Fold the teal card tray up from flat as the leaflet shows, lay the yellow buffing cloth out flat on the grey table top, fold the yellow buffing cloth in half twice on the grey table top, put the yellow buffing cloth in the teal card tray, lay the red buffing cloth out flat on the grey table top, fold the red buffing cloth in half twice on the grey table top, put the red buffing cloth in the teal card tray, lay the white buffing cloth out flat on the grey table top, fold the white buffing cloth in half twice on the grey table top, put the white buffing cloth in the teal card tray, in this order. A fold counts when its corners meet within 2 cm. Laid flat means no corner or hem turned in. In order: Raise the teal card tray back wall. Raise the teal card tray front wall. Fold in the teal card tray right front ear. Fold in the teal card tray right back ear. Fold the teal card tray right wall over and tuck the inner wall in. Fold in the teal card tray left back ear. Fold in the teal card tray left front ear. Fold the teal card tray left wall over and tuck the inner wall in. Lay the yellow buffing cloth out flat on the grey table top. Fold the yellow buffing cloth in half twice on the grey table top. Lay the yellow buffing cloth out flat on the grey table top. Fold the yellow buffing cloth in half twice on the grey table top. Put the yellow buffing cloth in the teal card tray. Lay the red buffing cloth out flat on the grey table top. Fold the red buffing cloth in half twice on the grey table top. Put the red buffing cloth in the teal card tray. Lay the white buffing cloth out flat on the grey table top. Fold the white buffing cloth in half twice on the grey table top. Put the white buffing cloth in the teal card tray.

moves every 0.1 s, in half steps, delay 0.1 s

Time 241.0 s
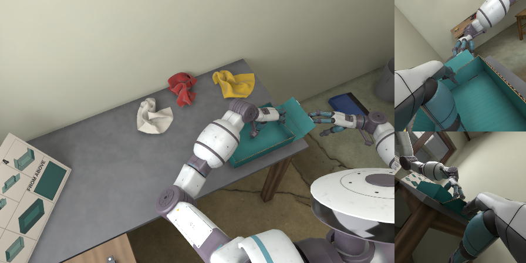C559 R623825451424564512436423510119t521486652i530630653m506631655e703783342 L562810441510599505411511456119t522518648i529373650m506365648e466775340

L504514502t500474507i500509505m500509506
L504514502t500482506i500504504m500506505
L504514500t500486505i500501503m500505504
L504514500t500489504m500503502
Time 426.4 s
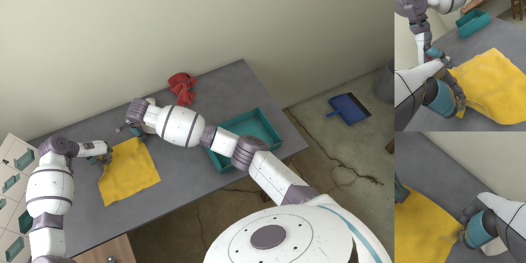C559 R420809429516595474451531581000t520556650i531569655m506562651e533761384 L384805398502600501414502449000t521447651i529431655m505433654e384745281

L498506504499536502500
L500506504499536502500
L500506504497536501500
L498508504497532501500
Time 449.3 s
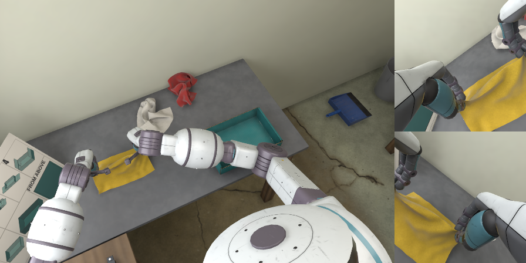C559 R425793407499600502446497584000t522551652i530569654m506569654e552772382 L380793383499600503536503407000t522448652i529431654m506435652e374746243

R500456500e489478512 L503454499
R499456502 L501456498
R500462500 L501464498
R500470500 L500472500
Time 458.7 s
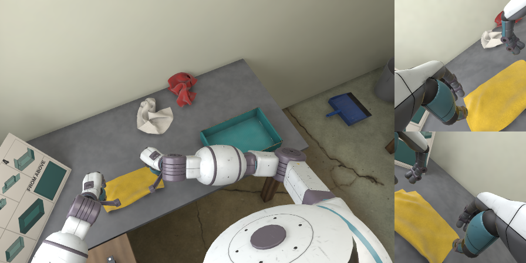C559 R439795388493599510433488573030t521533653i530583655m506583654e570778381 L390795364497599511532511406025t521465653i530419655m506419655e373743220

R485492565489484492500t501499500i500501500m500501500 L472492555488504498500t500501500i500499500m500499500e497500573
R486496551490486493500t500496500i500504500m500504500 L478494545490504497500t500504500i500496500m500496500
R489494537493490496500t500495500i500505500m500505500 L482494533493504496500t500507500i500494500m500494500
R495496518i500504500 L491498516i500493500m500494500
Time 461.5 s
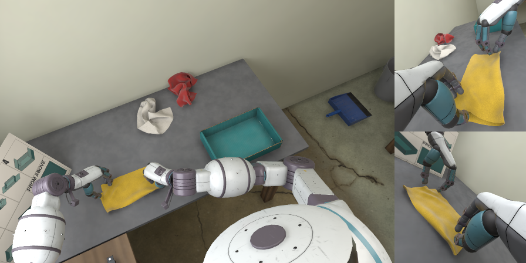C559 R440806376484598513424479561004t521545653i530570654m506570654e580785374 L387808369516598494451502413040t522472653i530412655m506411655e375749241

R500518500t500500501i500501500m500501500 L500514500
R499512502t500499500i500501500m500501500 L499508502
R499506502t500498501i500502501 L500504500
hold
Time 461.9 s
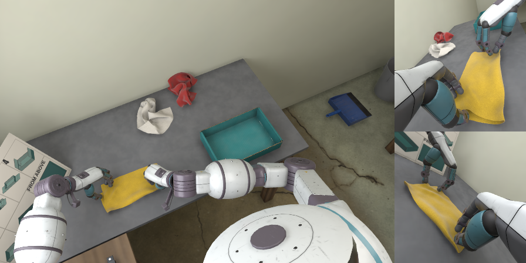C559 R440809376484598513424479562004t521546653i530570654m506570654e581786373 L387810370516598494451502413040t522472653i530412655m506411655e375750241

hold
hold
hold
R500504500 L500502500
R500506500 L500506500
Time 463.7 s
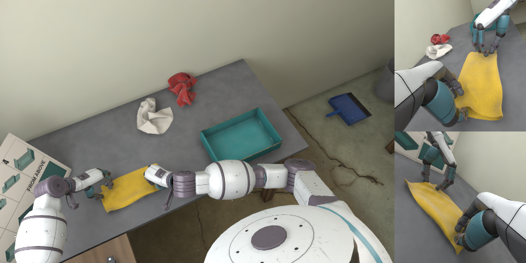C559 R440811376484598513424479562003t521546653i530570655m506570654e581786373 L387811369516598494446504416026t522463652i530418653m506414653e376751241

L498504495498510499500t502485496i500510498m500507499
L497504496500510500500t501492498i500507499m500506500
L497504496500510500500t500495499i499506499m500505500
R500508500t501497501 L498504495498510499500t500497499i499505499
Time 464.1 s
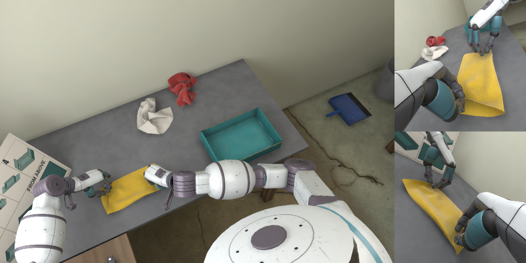C559 R440810376484598513424479562004t521546653i530570655m506570654e581786373 L387812368516599493441504420001t524447648i530428652m506423652e376751243

L500504496498512499500t500495498i500506498m500503500
L500502496500514500500t500495499m500503501
L500502496500514500500t500493498i500508498m500503500
L498504495497516501500t500491498i500509498m500503500
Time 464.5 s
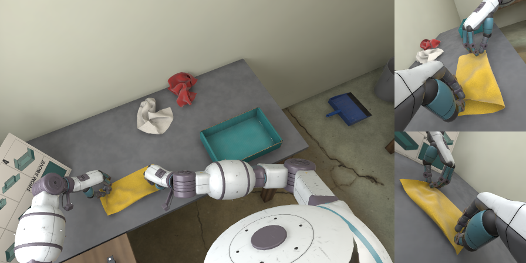C559 R440810376484598513424479562003t521547653i530570655m506570654e581786373 L387811366515598492433504426000t523447649i530428652m506428652e377752245

L497504496497518501500t501490497i499511497m500503500
L497504496500520500500t501488496i499512496m500503500
Rt501496501 L498504495500520500500m500503500
Lt501489496i500512496
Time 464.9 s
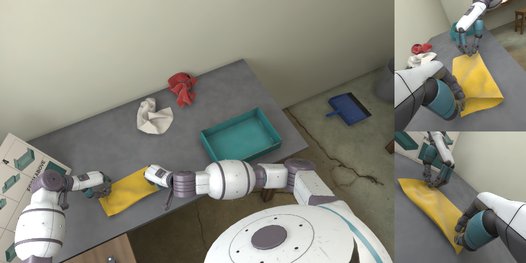C559 R440810376484598513424479562003t521547653i530570655m506570654e581786373 L386812365514599490424504435000t523447650i529429653m506431651e377752248

L498504499497504501500t501490497i500511497
Lt501492497i500510497
Lt501492498m500501501
Lt500494498i500508497m500500501
Lt500495499i500507498
Lt500497499m500499501
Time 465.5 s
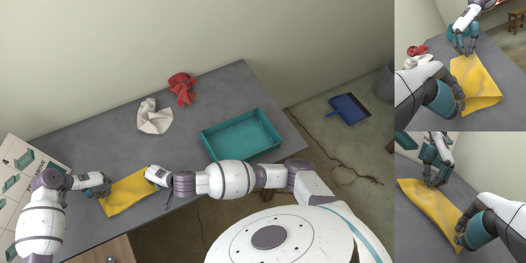C559 R440810376484598513424479561004t521546653i530570655m506570654e581786373 L386811365513599489422504438000t522448651i530429654m506432652e377752249

Rt500495501 Lt500498499i500506498
Lt500498499
Lt500499500i500504499
L497502501t500503501i500501500m500497502
L496500500t499509502i500496500m500494502
L496496498t499507502i500497501m500496502
Rt501495502 L496492498t499508502i500494501m500492502
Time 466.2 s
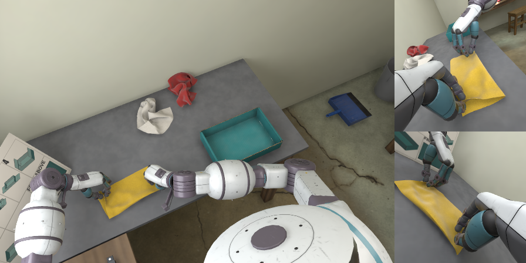C559 R440810376484598513424479561004t521546653i530570655m506570654e581786373 L386811365513599489422503438005t522454652i530428654m506429653e377751249

L496490498t500503501i500498501m500496502
L496484500t500504500i500496500m500496500
L496480500t500502500i500499500m500499500
R500508500 L496476498500498500500t500503500i500498500m500499500e492484493
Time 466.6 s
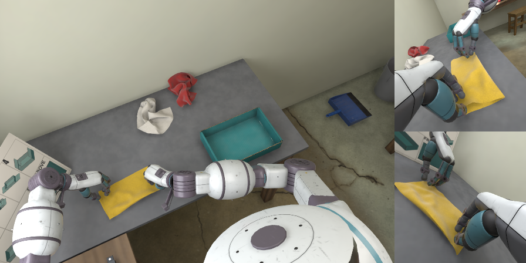C559 R440810376484598513424479562004t521546653i530570655m506570654e581786373 L385808364513599489422503438015t521460653i530424655m506423655e377751249

L497478496500492500500
L498484495498484499500t500503500i500497500m500497500
L499492493498472499500t500501500i500499500m500499500
L499496493498466499500t501502500i500498500m500498500
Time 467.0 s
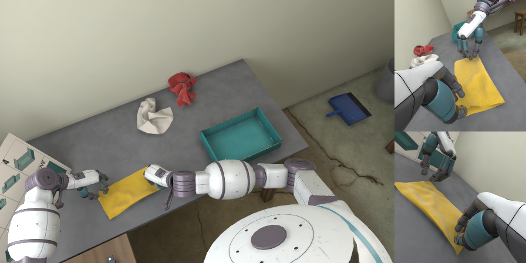C559 R440810376484598513424479561004t521546654i530570655m506570654e581786373 L385804363514598489427503431020t521462653i530422655m506421655e375748246

L499498493500464500500t501500500i500500499m500501500
L501498494500464500500t500503500i500497500m500497500
L499498493500462500500t500500499i500500501m500500499
Rt500495501 L499496493500462500500t500503500i500497500m500497500e494482453
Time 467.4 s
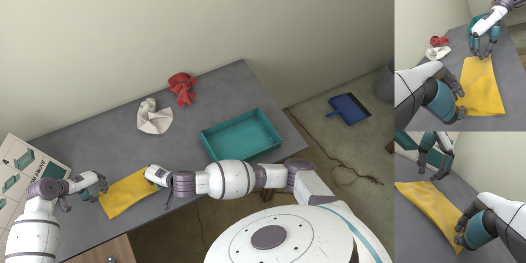C559 R440810376484598513424479561004t521546654i530570655m506570654e581786373 L385803362516598492448502415024t521464653i530420655m506420655e374747236

L499498493500464500500t500501500i500500499m500499500
L501496494500464500500t500503500i500498499m500497500
L501498494498464499500t500501500i500499500m500499500
L499496493500464500500t500502500i500498500m500499500
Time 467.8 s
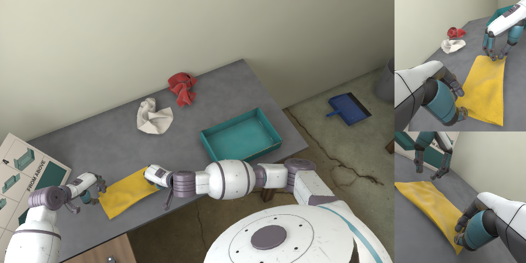C559 R440810376484598513424479561004t521546653i530570655m506570654e581786373 L385802361518598496473501404027t521466653i530418654m506418654e373743228

Rt501495500 L502498492500464500500
L502498492499464502500m500499500
L501496494499464502500
L501496494497464501500i500499500m500499500
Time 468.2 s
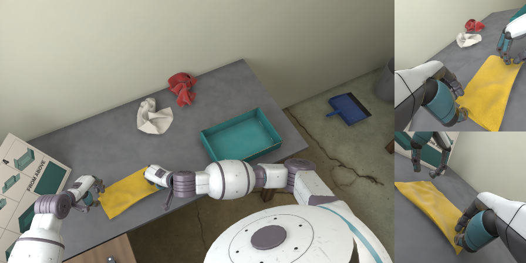C559 R440811376484598513424479561005t521545652i530570655m506570654e581786373 L385802359518598500499500400030t521467653i530417654m506417654e372741221

Rt501496502 L502498492498464499500t500501500m500499500e498488483
R500508500 L500498491497464501500
L499496493499464502500m500499500
L503498495499464502500t500501500i500499500
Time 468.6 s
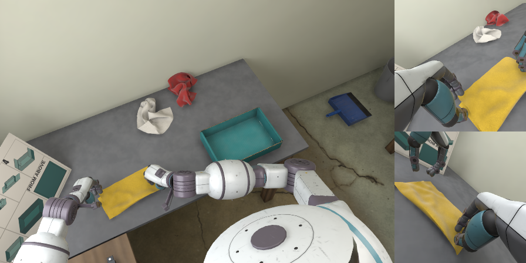C559 R440810376484598513424479561004t521546653i530570655m506570654e581786373 L385801358518598503526498403031t521468653i530416654m506416654e372739217

R500508500 L501498494497464501500
L500498496498468499500
L500500496500476500500
Rt500496501 L501500498499486502500
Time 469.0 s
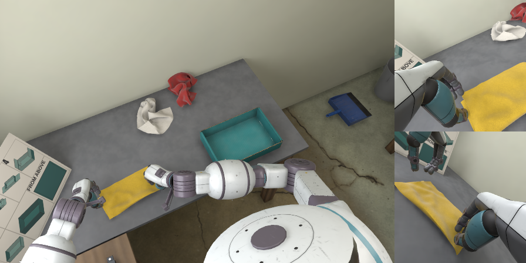C559 R440810376484598513424479561004t522546653i530570655m506570654e581786373 L386800357517598506548497413033t521469653i530415654m506415655e373740215

L500500500499494502500
hold
hold
Rt500496502
L503504504500496500500
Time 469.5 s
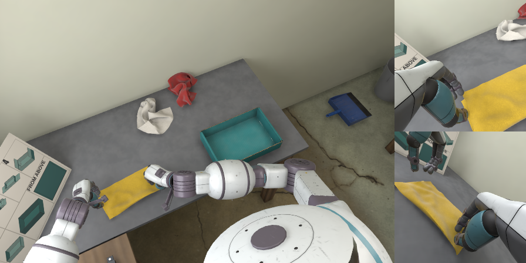C559 R440810376484598513424479561004t521546653i530570655m506570654e581786373 L386800356516599507552498415033t521469653i530415654m506415655e373741215

L506510506500490500500
Rt500495501 L510518507502484501500
R500508500 L510522510502480501500
L512524511502480501500
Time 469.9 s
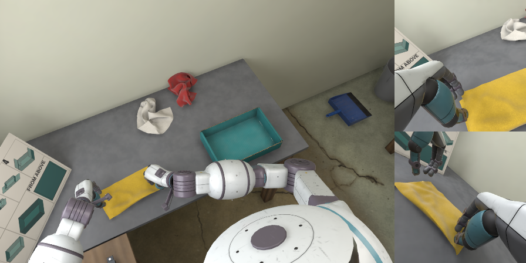C559 R440810376484598513424479562004t521546654i530570655m506570654e581786373 L387803358515598509561498421033t521469653i530415654m506415655e374745217

L509522512502484501500
L506520506
L504516502499496502500
Rt500495500 L500516500
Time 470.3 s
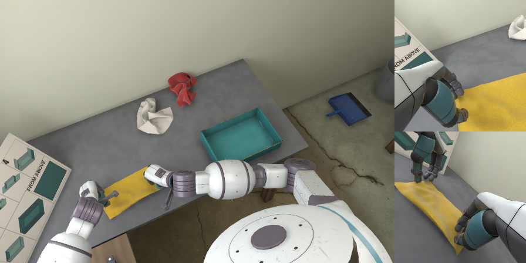C559 R440810376484598513424479562004t521546654i530570655m506570654e581786373 L389807359514598511566499425033t521469653i530415654m506415655e375748219

L500516500500500500500e500498500
L498514499
L498508499
L500506500
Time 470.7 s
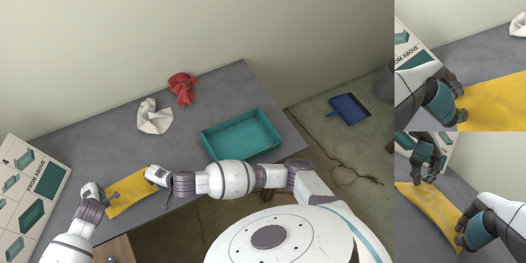C559 R440811376484598513424479562005t521545653i530570655m506570654e581786372 L389810359513599511567499426033t521469653i530415654m506415655e376749220

R500508500
hold
Rt501496502 L500500500
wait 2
L500504500
L499508502
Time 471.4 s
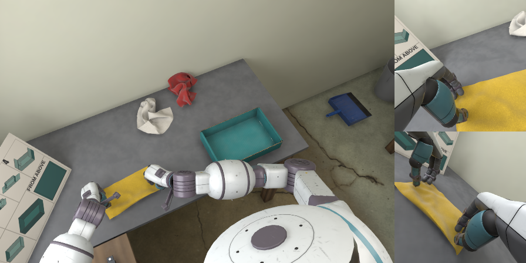C559 R440810376484598513424479561004t521546653i530570655m506570654e581786372 L389810359513598511567499426033t521469653i530415654m506415655e376749220

R500508500 L501510503
L502508501
L502510501
hold
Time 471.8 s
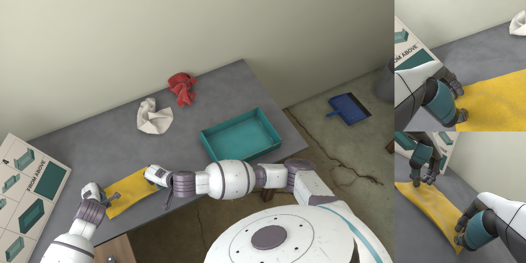C559 R440810376484598513424479561004t521546653i530570655m506570654e581786373 L389811359513599511567500426032t521469653i530415654m506416654e376749220

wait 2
Lm500498502
hold
Lm500497502
Lm500497502
hold
L503508499503500499500m500496502
L504510497504498500500t501502500i500499500m500494502
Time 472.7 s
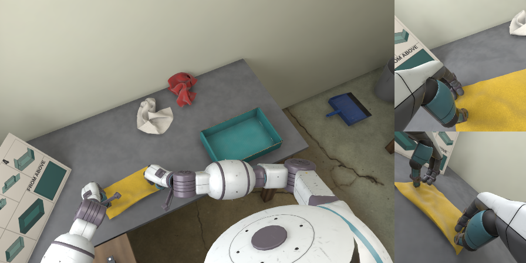C559 R440810376484598513424479561004t521546653i530570655m506570654e581786372 L389811359512599511567500426032t521469653i530415654m506417654e376750220

L503510495503502499500
L503510495501506498500t500502500i500498500m500493502
L503510495501508498500t500502500i500498500m500492502
L503510495498506499500t500502500i500498500m500492502
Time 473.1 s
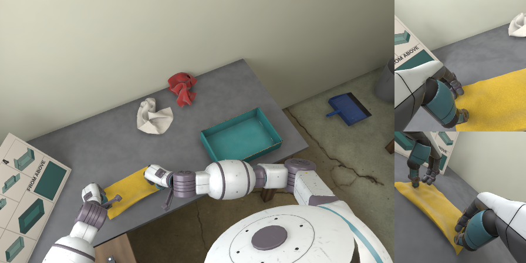C559 R440810376484598513424479561004t521546653i530570655m506570654e581786372 L389811359511598514566503425035t521470653i530414654m506414654e376749218

L502510496498506499500t500503500i500497500m500491502
L502510496499506497500m500492502
L502510496499506497500t500505500i500496500m500490502
L502510496499506497500i500498500
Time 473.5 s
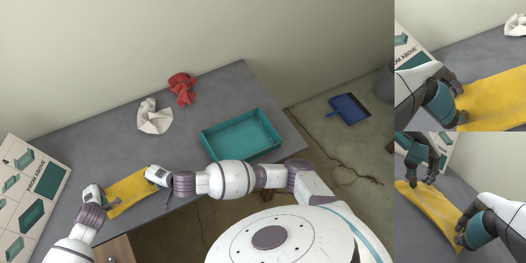C559 R440810376484598513424479561004t521546653i530570655m506570654e581786372 L390811358512598513563503422041t521472653i530411654m506411654e376748216

L502510496499506497500t500506501i500497501m500488502
L502510496499506497500m500490502
R500510500t500496501 L502510496499506497500t500507500i500496500m500488501
L502510496t500504500i500499500m500491502
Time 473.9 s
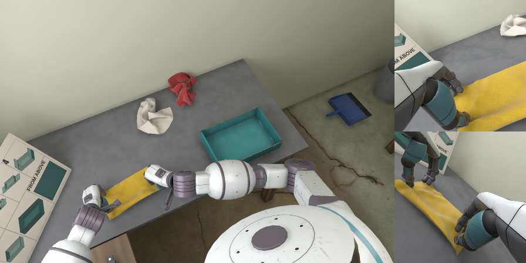C559 R440810376484598513424479561004t521546653i530570655m506570654e581786372 L390811357512598513559503420051t522477653i530407655m506405654e376747215

L503510495498504499500t499507500i500496500m500489502
L502510496498504499500t499506500m500491501
Rt501495501 L501510498499504497500
Lt500503500
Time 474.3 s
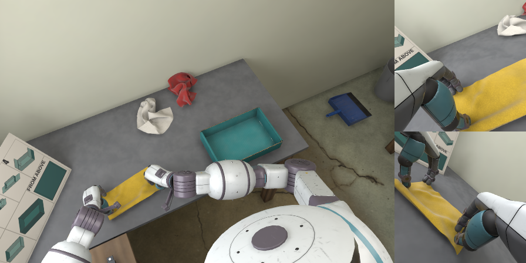C559 R440810376484598513424479561003t521547653i530570655m506570654e581786372 L391811356512598513557503418061t521483653i530403655m506399655e376746214

L500510500m499496501
Lt500497500i500502500m500498501
Lt500492499i500505499m500502500
Lt501488499i500507499m500503500
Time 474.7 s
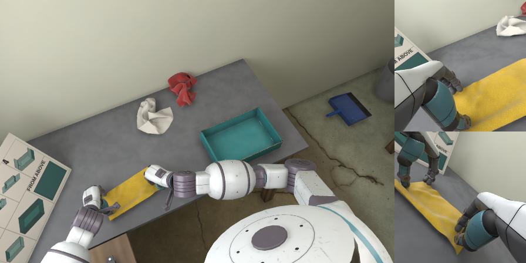C559 R440810376484598513424479561004t521546653i530570655m506570654e581786372 L391811356513598513557503418062t521483653i530404655m506398654e375746214

Lm500504499
Lt500496500m500504500
R499508502t500495501 Lm500504500
hold
Lt499501500
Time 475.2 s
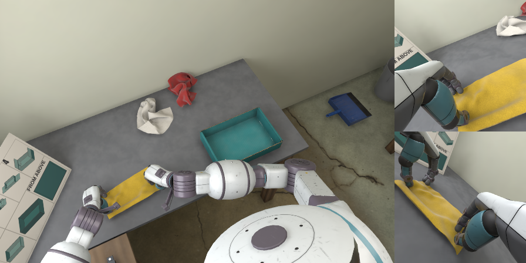C559 R440810376484598513424479561004t522546653i530570655m506570654e581786372 L391811356513598513556503418048t522474653i530410654m506401654e375746214

Rt500494501i500501500m500501500 Lt499502500
R500502500 L501502498i500500501
R501494498t500493501i500502500m500502500 L502492496t499502501i500499501
R500480500t500491501i500503500m500503500 L501478498i500499500
R500466500502498501500t500495501i500502500m500502500 L499462497t500503501i500497500m500503501
R500460500500492500500t500499500i500504500m500504500 L493456492498508504500t500506500i500494500m500499501
